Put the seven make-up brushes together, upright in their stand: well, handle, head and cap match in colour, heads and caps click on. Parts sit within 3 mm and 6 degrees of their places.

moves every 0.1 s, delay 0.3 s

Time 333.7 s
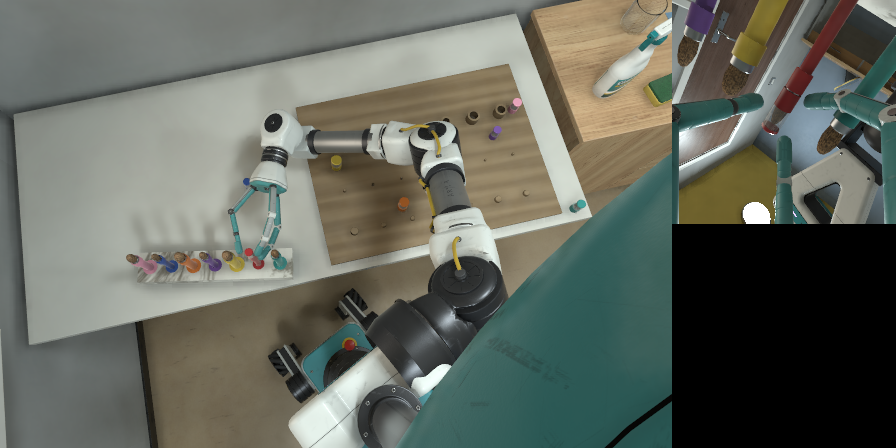C575 R452766303479505402598501479043t500472699i524514700m476514699e552738348

R504498517
R503498518
R502498513
hold
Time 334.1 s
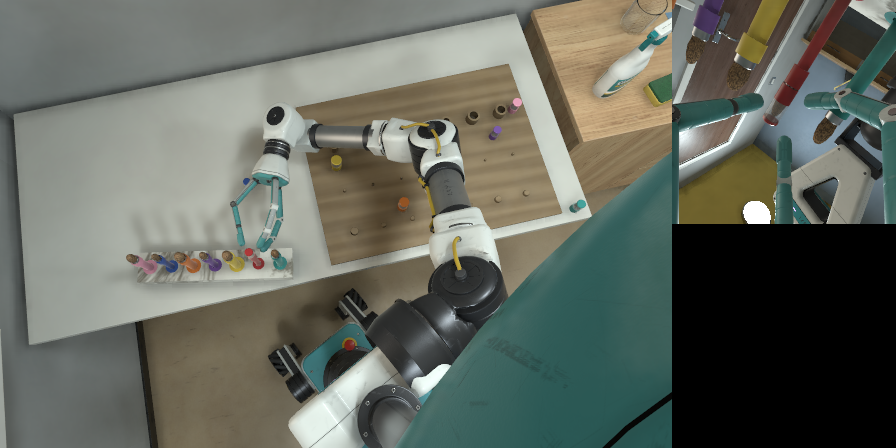C575 R453766308479505402598501479043t500472699i524514700m476514699e551737348

hold
hold
R500497499501501500500
R501495499503501499500
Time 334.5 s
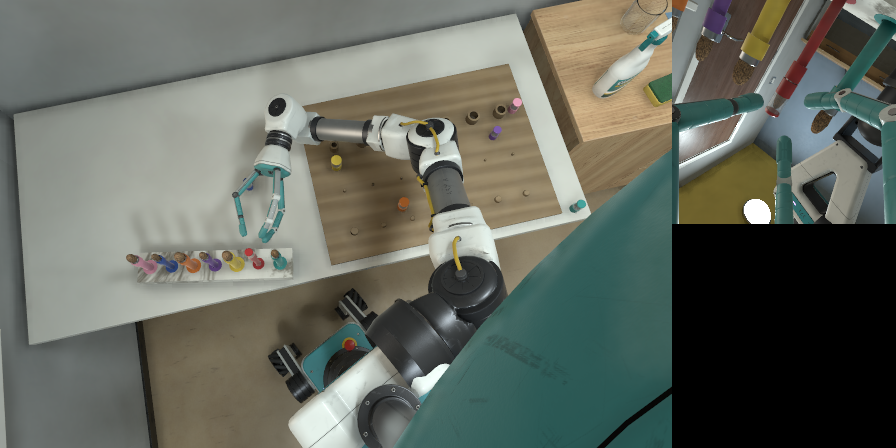C575 R454765312479505402598501479043t500472699i524514700m476514699e550736349

R501492501507502499500
R502489501511502498500t500502500i498499500m502499500
R501486502516503497500i496498499m503498500
R501483502519504496500t500506499i491494498m508495498
R501481502521504495500t500501500i499499500m501499500
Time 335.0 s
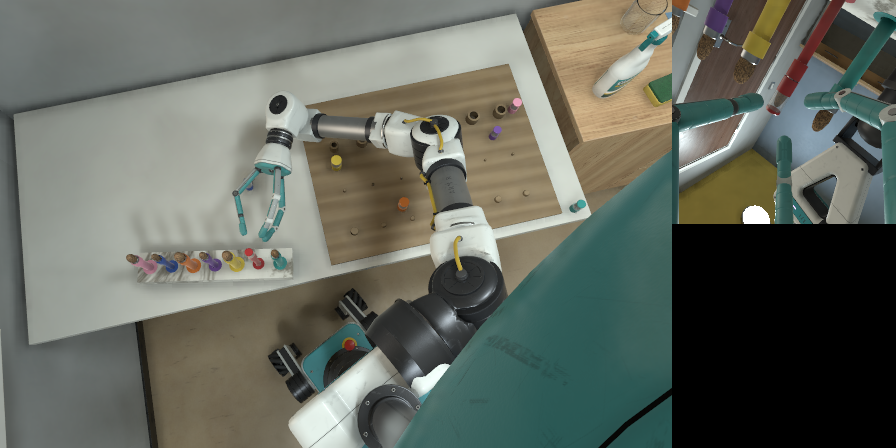C575 R454764312478512403597501478043t500472699i524514700m476514699e553733350

R501481502522504495500t500505499i495497499m505497499
R501481502522504494500t500498501i504503501m496502501
R500482500522504494500
R500481498522504494500m496502501
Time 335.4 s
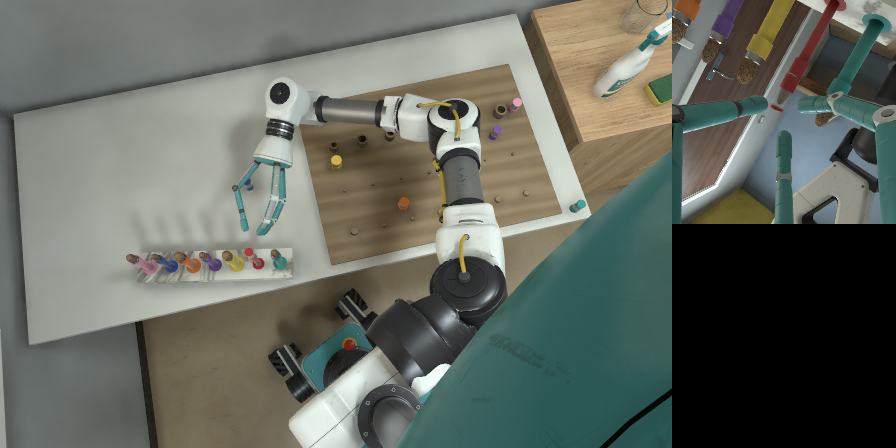C575 R454761314475535410596501474032t500476699i519511699m481511698e560723355

R499481496522504494500
R498481494522504494500e503464508
R498482492521504493500
R497483489521504493500
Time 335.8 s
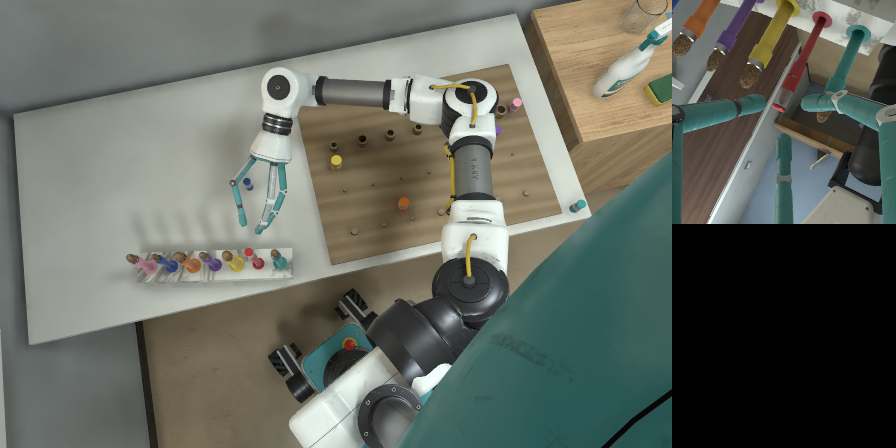C575 R454757315475559423595501469038t500474700i522513699m478513699e564712358

R497485487521503492500
R496486485521503492500
R495488484521504492500
R494492483522504492500
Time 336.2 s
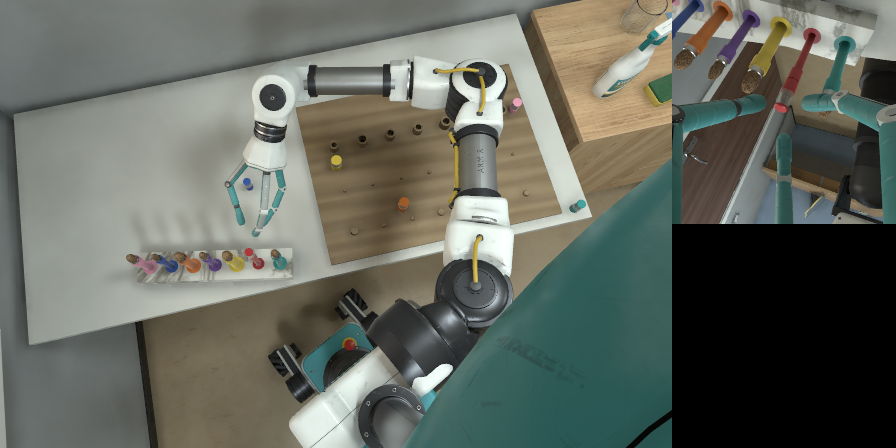C575 R453753314477578442594501465038t500474700i522513699m478513699e562700360

R494494482522504492500
R495497481521503492500
R495499481521504491500
R496501482521504491500
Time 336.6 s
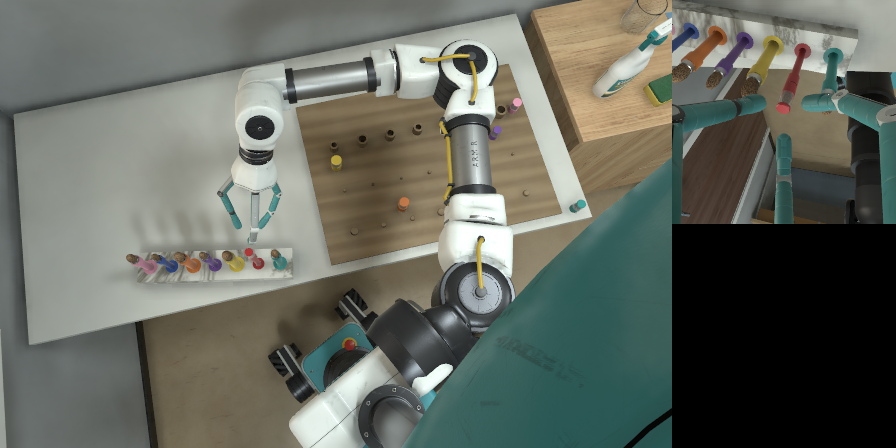C575 R452751311484592464592501461038t500474700i522513699m478513699e552689362

R496503482521504491500e452468492
R496505484519504492500
R497506485516504493500
R497506487510503495500
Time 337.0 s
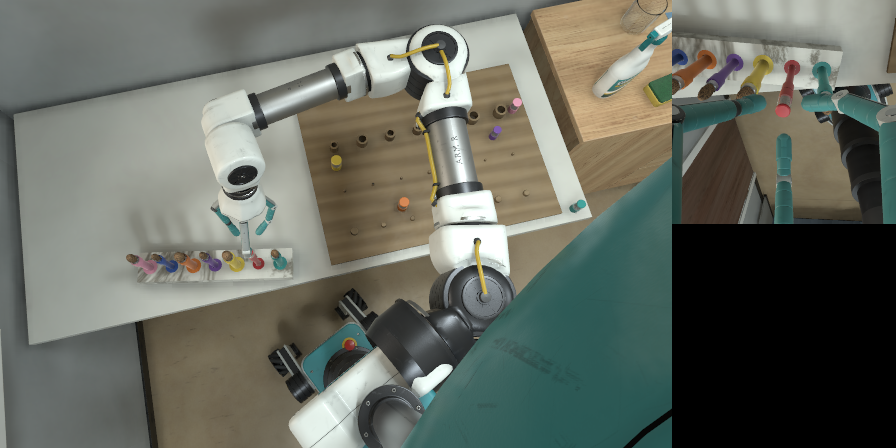C575 R451753307493599488590501457038t500474700i522513699m478513699e536679361

R498505490505503497500
R499504492
R500503494500502500500
hold
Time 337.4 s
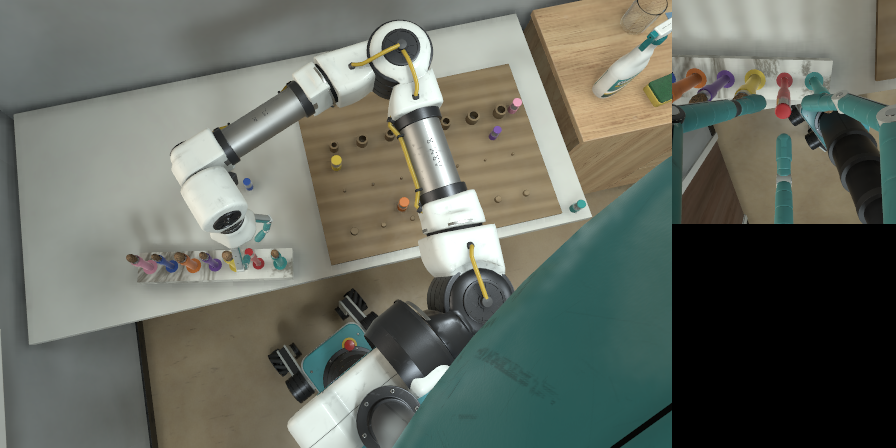C575 R451755304500600503588501453038t500474700i522513699m478513699e523673358

hold
hold
hold
R500501498
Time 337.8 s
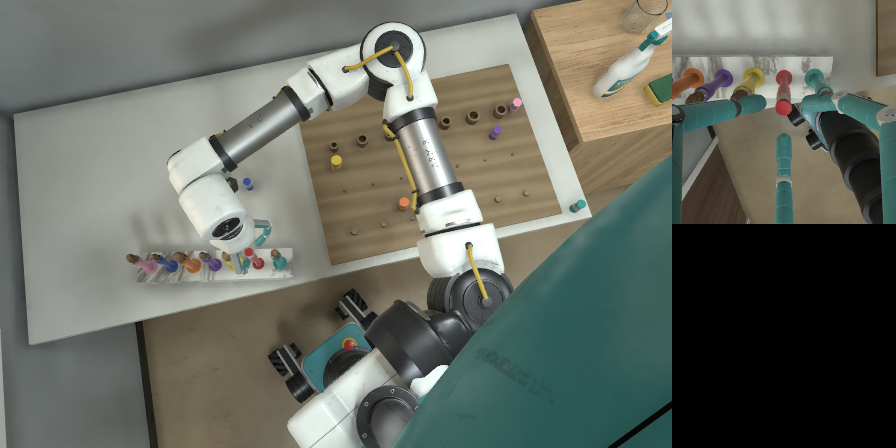C575 R451756303500600502588501452038t500474700i522513699m478513699e523673357

R499503498
R499507498
R499510498
R499512498
R500512498
R500512498
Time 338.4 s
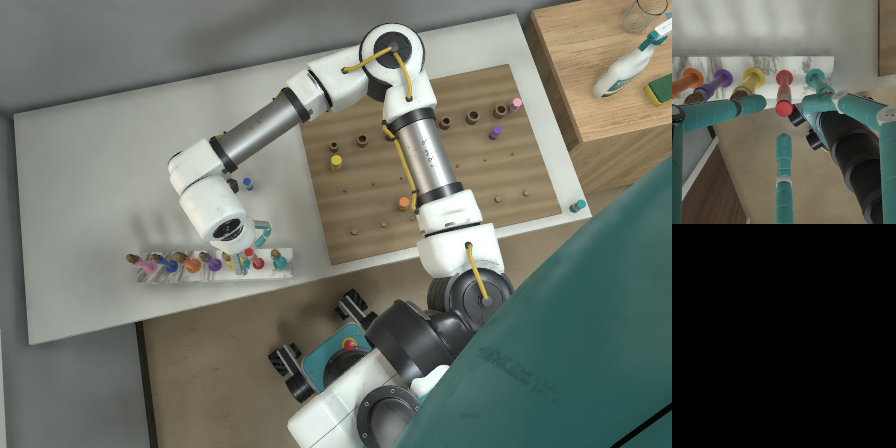C575 R450758303500600502588501452038t500474700i522513699m478513699e522675357

R500511498501500499500
R500511498
R500511499
R500512499500500500500
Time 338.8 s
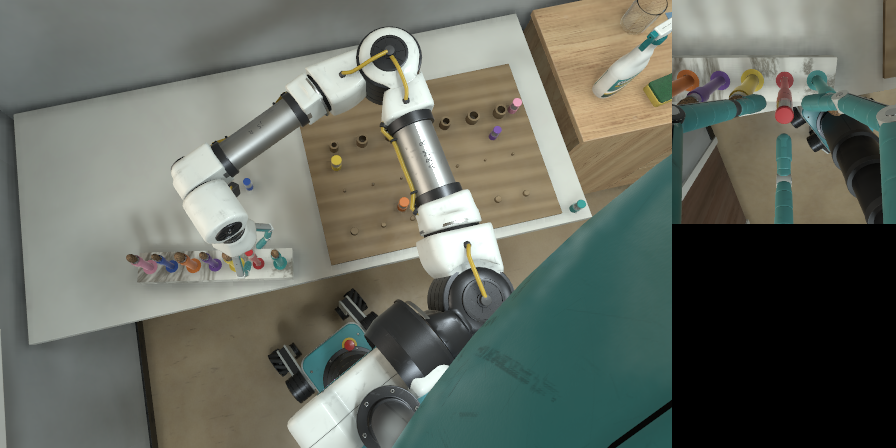C575 R450763303501600503588501452038t500474700i522513699m478513699e521677357

R500511499
R500510499
R499507499
hold
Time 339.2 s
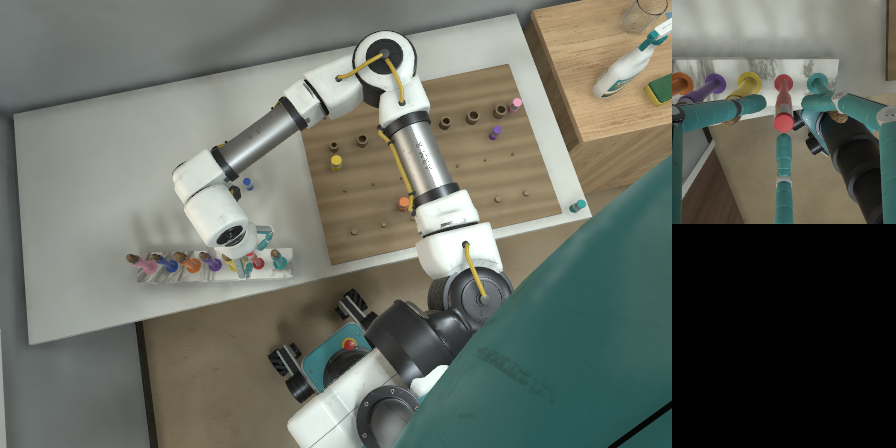C575 R450767303501600503588500452038t500474700i522513699m478513699e520679357

R500501499
hold
hold
hold
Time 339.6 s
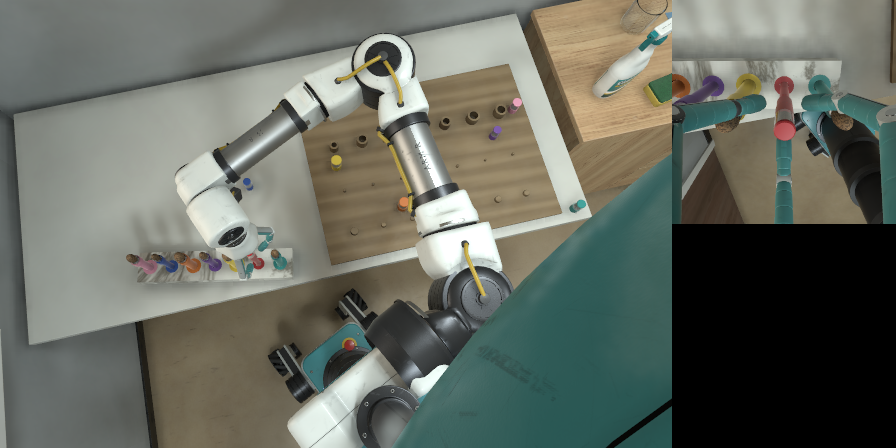C575 R450769303501600503588500452038t500474700i522513699m478513699e520681357

Rt500503500i498499500m502499500
Rt500505500i496498500m504498500
Rt500505500
Rt500505500i496498500m504498500
Rt500505500i496498500m504498500
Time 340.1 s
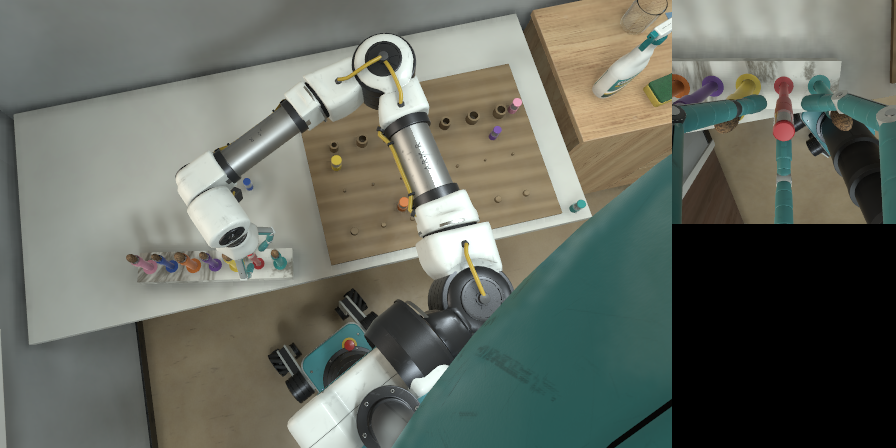C575 R450769303501600503588500452033t500477700i520512699m480512699e521681358

Rt500505500i497498500m504498500
Rt500505500i497497500m504498500
Rt500505500i497497500m504498500
Rt500505500i496498500m504498500
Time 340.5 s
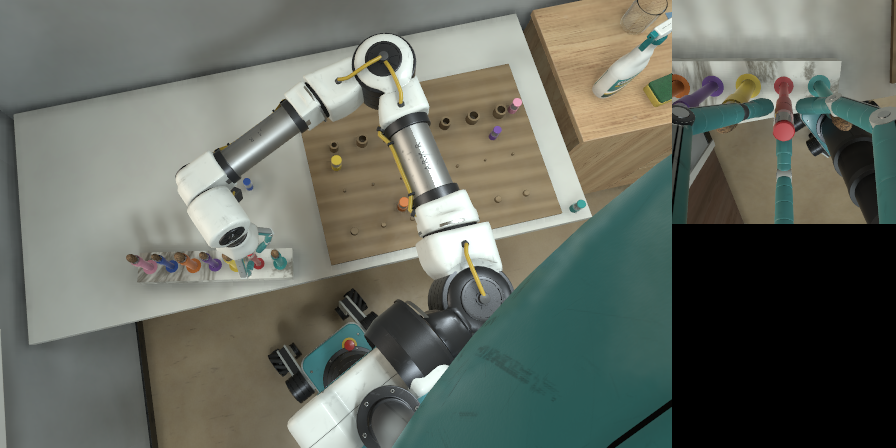C575 R450769303501600503588500452022t500484700i515509699m485509699e521681358

Rt500505500i496498500m504498500
Rt500503499i497499499m503498499
Rt500507497i491494496m509494496
Rt500512495i484490493m516490493
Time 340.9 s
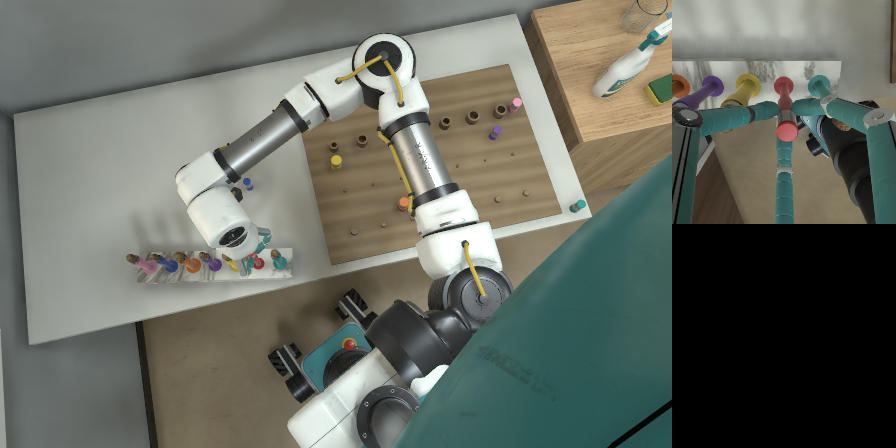C575 R450769303501600503588500452014t500489700i513507700m488508700e521681358

Rt500513495i483490493m517490493
hold
Ri483490493
hold
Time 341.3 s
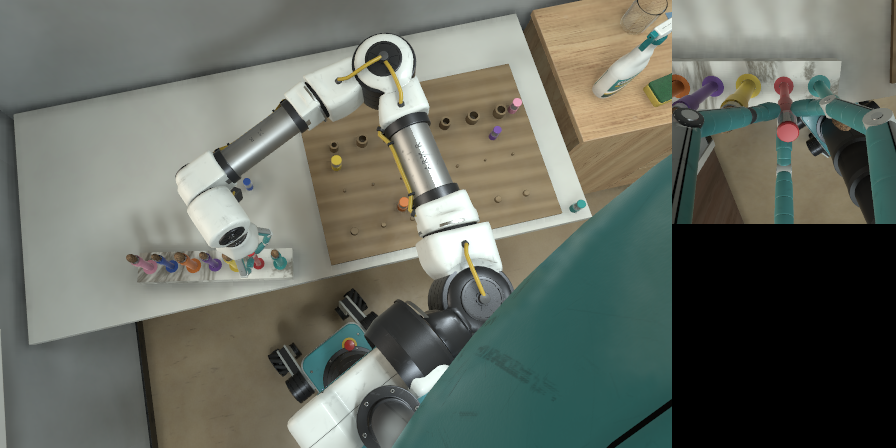C575 R450769303501600503588500452012t500490699i512507699m489506699e521681358

R499499498
R498500498
hold
R499501498m517492494
R500501499
R500502499
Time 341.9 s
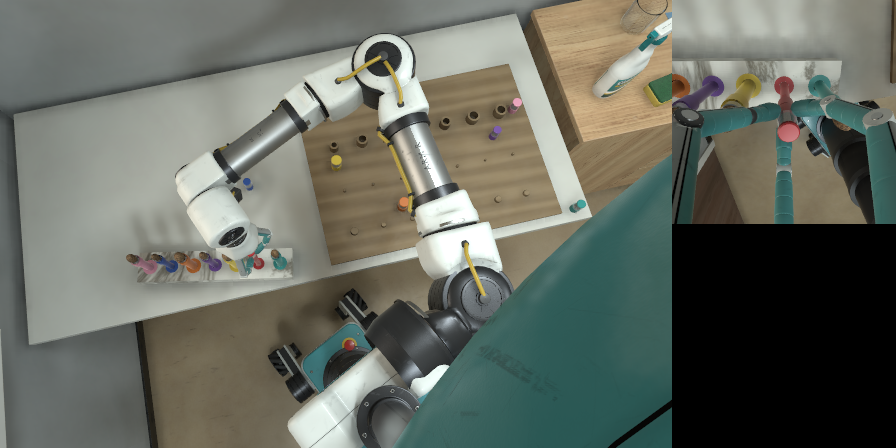C575 R450769303501600503588500452011t500490699i512507699m489506699e520681357

R500503499
hold
R501504499
R501505498
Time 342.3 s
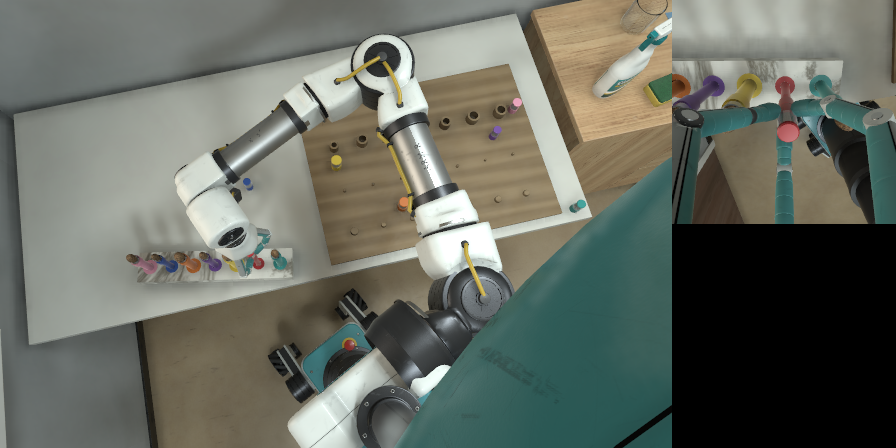C575 R450770303501600503588500452011t500490699i512507699m489507699e520681357

hold
R500505498
hold
Rt500511496m517493493
hold
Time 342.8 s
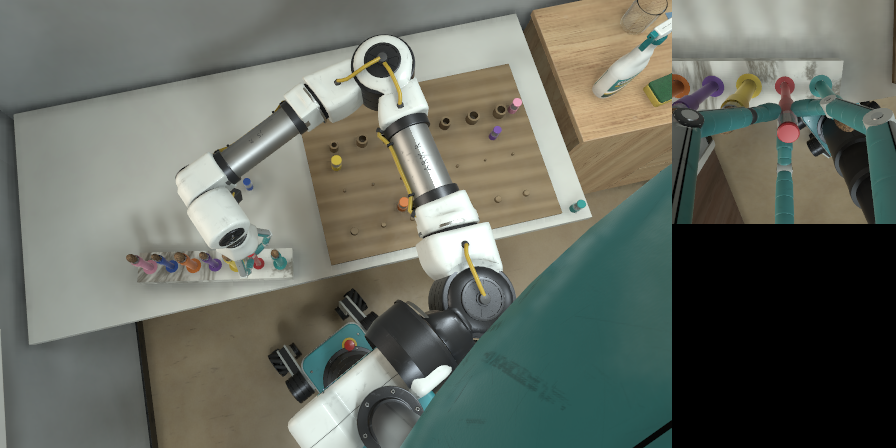C575 R450770303501600503588501452011t500491699i512507699m489507699e520681357

hold
R501502499
R501500499
R500498500
R499497500
R499495499
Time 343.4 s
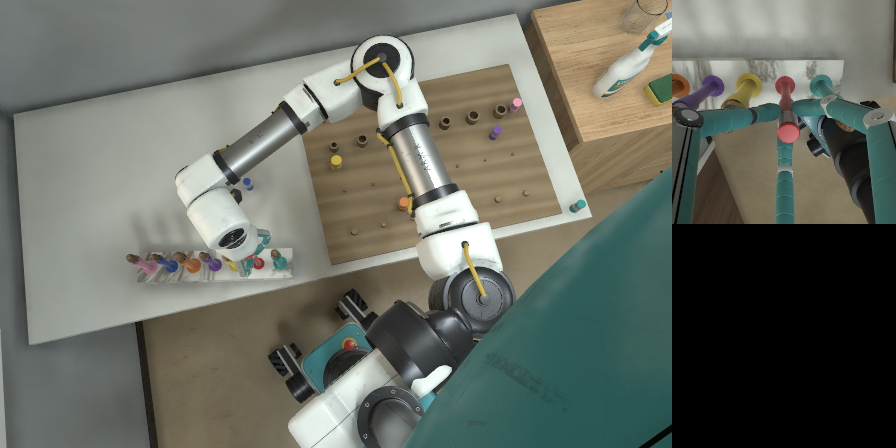C575 R450770303501600503588500452011t500491698i513507699m490507698e520681357

R499494499
R500493499
R500493499
hold
